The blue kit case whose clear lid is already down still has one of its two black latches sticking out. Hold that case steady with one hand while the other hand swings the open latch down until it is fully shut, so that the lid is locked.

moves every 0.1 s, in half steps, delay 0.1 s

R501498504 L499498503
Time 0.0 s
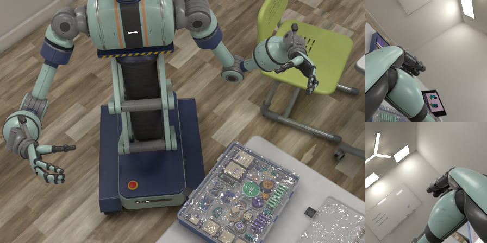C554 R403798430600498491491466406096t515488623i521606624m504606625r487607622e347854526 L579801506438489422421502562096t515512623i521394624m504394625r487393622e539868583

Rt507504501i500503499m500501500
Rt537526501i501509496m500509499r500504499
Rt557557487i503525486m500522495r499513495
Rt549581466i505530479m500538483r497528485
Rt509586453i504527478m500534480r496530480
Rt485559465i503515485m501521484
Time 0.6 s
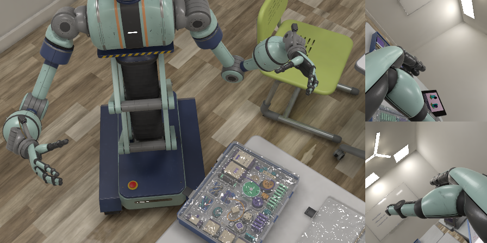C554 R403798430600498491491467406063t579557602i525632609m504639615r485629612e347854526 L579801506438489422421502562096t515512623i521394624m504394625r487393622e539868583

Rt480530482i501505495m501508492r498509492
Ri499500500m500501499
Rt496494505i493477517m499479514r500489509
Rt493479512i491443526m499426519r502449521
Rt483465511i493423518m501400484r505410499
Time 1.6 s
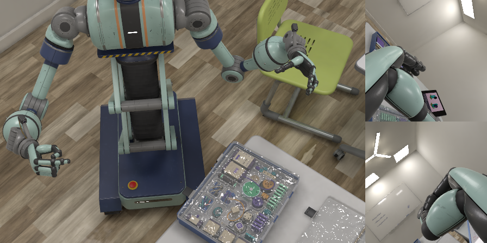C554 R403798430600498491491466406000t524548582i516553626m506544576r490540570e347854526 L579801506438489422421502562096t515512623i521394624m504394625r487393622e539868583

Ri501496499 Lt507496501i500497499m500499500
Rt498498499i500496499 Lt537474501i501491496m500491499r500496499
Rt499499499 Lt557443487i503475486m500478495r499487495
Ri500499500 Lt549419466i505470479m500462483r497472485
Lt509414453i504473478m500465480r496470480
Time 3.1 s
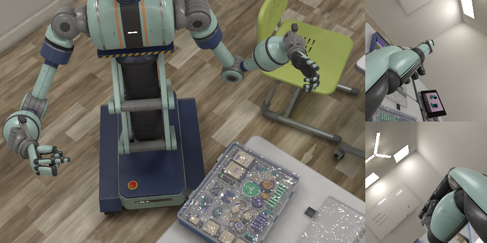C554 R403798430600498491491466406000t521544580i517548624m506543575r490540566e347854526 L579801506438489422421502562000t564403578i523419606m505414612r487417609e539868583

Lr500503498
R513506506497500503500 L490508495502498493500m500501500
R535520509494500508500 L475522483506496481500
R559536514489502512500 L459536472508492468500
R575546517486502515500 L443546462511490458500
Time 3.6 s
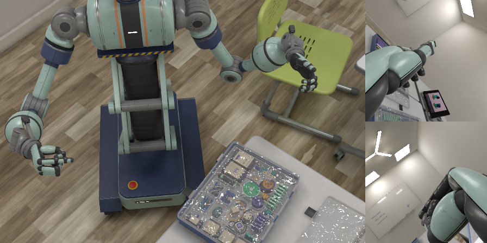C554 R408802430600502491492463407000t521544580i517548624m506543575r490540566e350856527 L575804503439497421421507560000t564404580i523419605m505416611r487422606e535870584

R587554519486502520500 L435552457514488453500
R589554519486502520500 L434554455513488451500
R589554519486502520500 L434556455513488451500
R589556519486500520500e550518498 L434554455513488451500e468508519
R587554519486500520500e552518499 L434554455513488451500e486502532
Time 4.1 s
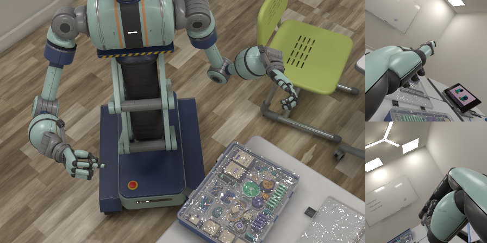C554 R431817434598518488498450413000t521544580i517548624m506543575r490540566e359862529 L559820491455531416424536554000t564404580i523419605m505416611r487422606e523874589

R589554521484502520500e545512495 L432556453515488451500e496498531
R589554521484502520500e519498487 L432558453514488453500e489502510
R589556519486502520500e501486477 L432558453514488453500e484504495
R587554519486502520500e502482470 L433558453513488451500e482506483
R589552521486502520500e517484469 L433558453515488451500e483508474
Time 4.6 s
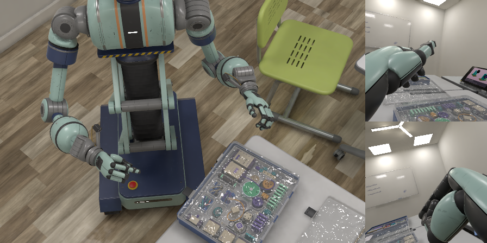C554 R455834438593534483508439421000t521544580i517548624m506543575r490540566e364862527 L541837478484556419440560553000t564404580i523419605m505416611r487422606e519874595

R592554522486502520500e530490471 L433560453515488451500e480508467
R589554521485500518500e542494475 L432558453513488451500e480510458
R583552521487500517500e545496478 L437556456513488456500e483508455
R572544518489502516500e547498482 L445548462512490460500e491506454
R556532515490502514500e539494485 L456536470509494470500e501502458
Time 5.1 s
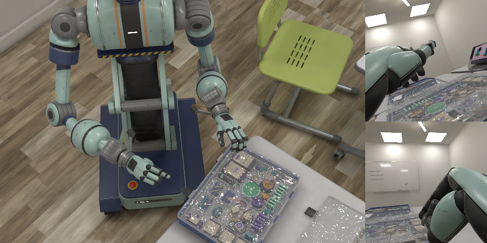C554 R478849442586546477518431429000t521544580i517548624m506543575r490540566e375863525 L525853465520565427464574556000t564404580i523419605m505416611r487422606e513876589

R542524513492500509500 L468526479507496477500e509500463
R526512508496500506500 L482516489504496486500e511500469
L492506496
hold
R499496504 L501498502500502500500
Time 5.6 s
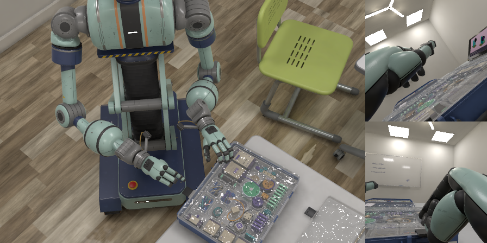C554 R486854444582550474522430433000t521544580i517548624m506543575r490540566e380864525 L519858461532564430473577558000t564404580i523419605m505416611r487422606e514876586

L501498504
hold
hold
hold
R500496506 L499498504
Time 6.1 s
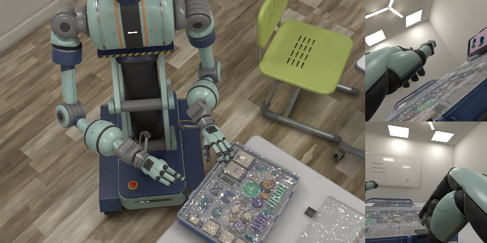C554 R486854444582550474522430433000t521544580i517548624m506543575r490540566e380864525 L519858461532564430474577559000t564404580i523419605m505416611r487422606e515876586

hold
R502496506
hold
hold
R504502499 L500514487e510500473
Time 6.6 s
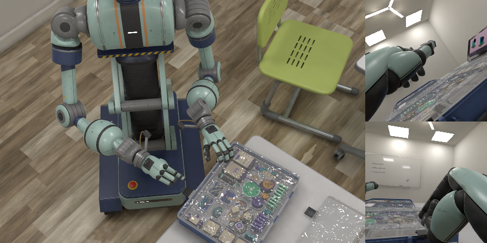C554 R486854444582550474522430433000t521544580i517548624m506543575r490540566e380864526 L519858461532564430474577559000t564404580i523419605m505416611r487422606e515876586

R506506492500498500500 L498528475500498500500e517498463
R506508487 L499534473e509500463
R504508488 L501532477e496500470
R506506494 L497532484e502498474
R505506496 L499530490500498500500e515496476
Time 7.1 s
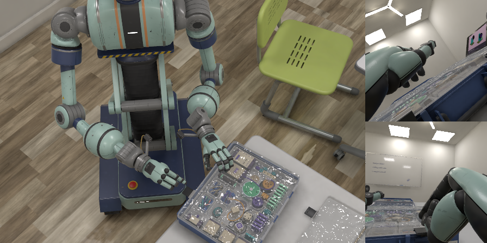C554 R487856441583550475522430433000t521544580i517548624m506543575r490540566e380862522 L519865455532564431473577558000t564404580i523419605m505416611r487422606e517876582

R505508496500498500500 L501530496e513498481
R505508496 L499524498
R506508498 L499518503
R506510500 L500516500
R503518503 Li500501499r500504500
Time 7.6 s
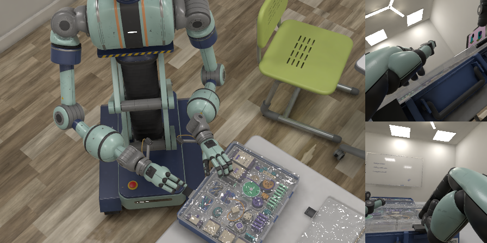C554 R488858439583550475523429433000t521544580i517548624m506543575r490540566e380860520 L519869454534563430473578557000t564404580i523418605m504414611r487418605e518876582

R499528504 Li500502499m501503500r500505501
R499532504 Lm501504500
R501530504 Lr501506501
R504528501
R508524497 Lm500505500r501507500
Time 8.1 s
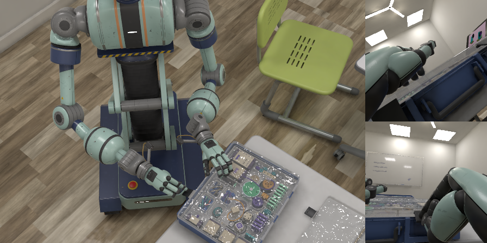C554 R488866440583550475523429433000t521544580i517548624m506543575r490540566e379860520 L519869454534563430474578557000t564404580i523419604m505414611r487419606e518876582

R511516496 L500516500i501502501
R511512496 Lr500508500
Lm500505499
Li500501500
Lm500505499r501508500
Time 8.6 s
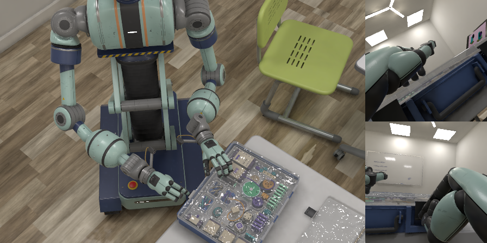C554 R490869438583550475523429433000t521544580i517547624m506543575r490540566e381859518 L519869454534563430474578557000t564404580i524420605m505415611r486420606e518876582

R503498503
R501498504 L500516500r501509500
R487496513 L500510500i499501500
R472492524 L499498503
R455480536 L494472513i500499500
R443464544 L487444525
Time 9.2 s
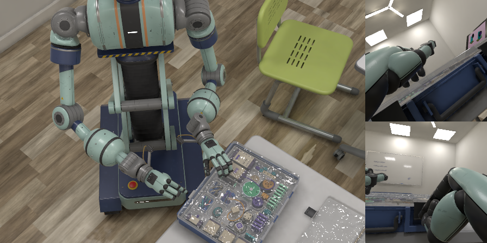C554 R486868441583551475523430433000t521544580i517547624m506543575r490540566e375862523 L519868454533564431473577558000t564404580i523421605m505419611r487424606e519876581

R438446553 L479428549m500497500r500499500
R439434552 L469432570r499494500e499500515
R446430546 L462446582e491500530
R456434538 L461460585r500496500e484500539
R467448528 L467474572m500499501
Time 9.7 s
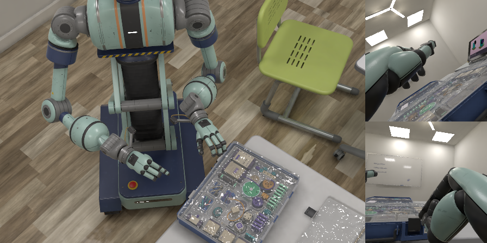C554 R470853453583551475523430433000t521544580i517547624m506543575r490540566e363865533 L511852470533564431472577558000t564404580i523420605m505417610r487423606e517875590

R477462520 L476484554
R491480511 L487494530
hold
R501498502
hold
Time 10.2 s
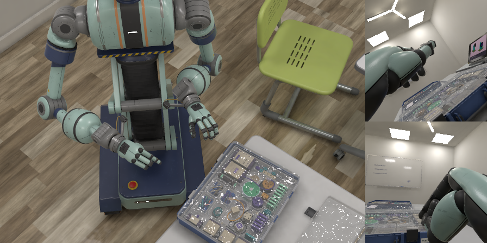C554 R466847456583551475523430433000t521544580i517547624m506543575r490540566e360865534 L507849480533564431472577558000t564404580i523420605m505416611r487422606e515875596

hold
hold
hold
hold
hold
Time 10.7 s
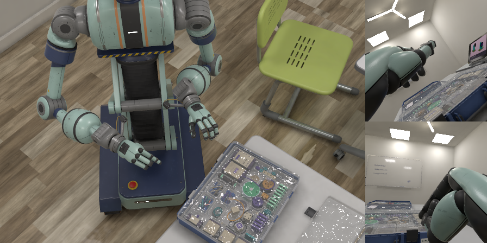C554 R466847456583550475523430433000t521544580i517547624m506543575r490540566e360865534 L507849479533564431472577558000t564404580i523420605m505416611r487422606e515875596

hold
hold
hold
hold
hold
